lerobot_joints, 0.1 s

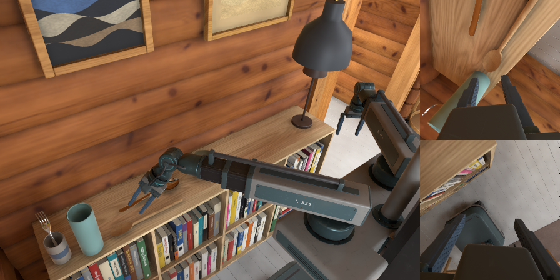R joints 38 4 4 0 -90 0, 371 -424 968, 0 -1 -100, -62 -79 0, 80. L joints 37 53 53 -19 -62 -87, 502 598 1007, 21 51 -83, -76 -45 -47, 36. Torso joints 717. Camera -191 807 1893, 61 -46 -64, -58 -82 2
{"right_j1.pos": 38.3, "right_j2.pos": 3.7, "right_j3.pos": 3.7, "right_j4.pos": -0.2, "right_j5.pos": -89.7, "right_j6.pos": -0.1, "right_grip.pos": 100, "left_j1.pos": 37.4, "left_j2.pos": 52.6, "left_j3.pos": 52.6, "left_j4.pos": -18.5, "left_j5.pos": -61.6, "left_j6.pos": -87.1, "left_grip.pos": 45, "t1.pos": 716.9}

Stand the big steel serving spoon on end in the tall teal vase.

{"right_j1.pos": 38.3, "right_j2.pos": 3.8, "right_j3.pos": 3.8, "right_j4.pos": -0.2, "right_j5.pos": -89.8, "right_j6.pos": -0.1, "right_grip.pos": 100, "left_j1.pos": 28.6, "left_j2.pos": 54.8, "left_j3.pos": 54.8, "left_j4.pos": -28.7, "left_j5.pos": -65.6, "left_j6.pos": -90.0, "left_grip.pos": 45, "t1.pos": 716.9}
